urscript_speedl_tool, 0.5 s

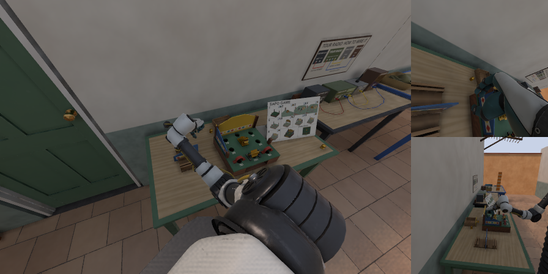R -54 556 563, 15 98 10, 16 -13 98, 25, tips 15 27 125, 24 67 125, 6 67 125, -10 40 65, -22 39 59. Base. Head -46 46. Camera 784, 0 72 69, 100 0 0

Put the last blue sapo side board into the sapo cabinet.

speedl(in_tool([0.093, -0.029, -0.015, 0.01, -0.16, -0.69]), a=5)
rq_move(188)
set_thumb([0.000, 0.000, 0.000])
set_index([0.000, 0.000, 0.000])
set_middle([0.000, 0.000, 0.000])
set_ring([0.000, 0.000, 0.000])
set_little([0.000, 0.000, 0.000])
set_base([0.000, 0.000, 0.000])
set_head([0.00, 0.00])
